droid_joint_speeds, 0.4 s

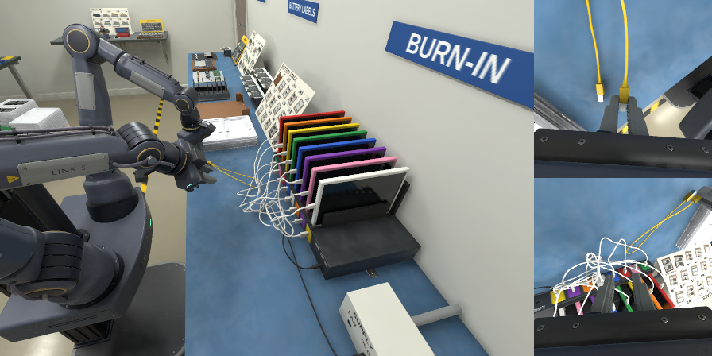R joints -2 -2 25 118 -6 33 21, 412 -58 194, 50 44 -75, -19 89 41, 24. L joints 12 10 19 115 -28 61 152, 375 232 66, 2 1 -100, -76 -65 -2, 11. Torso joints 399. Base. Camera 432 -585 607, 20 74 -64, 97 -24 1

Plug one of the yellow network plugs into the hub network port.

[0.00, 0.00, 0.00, 0.00, 0.00, 0.00, 0.00, 0.78, -0.10, -0.10, 0.11, -0.03, -0.06, 0.08, -0.29, 0.93, 0.000, 0.000, 0.000, 0.000]
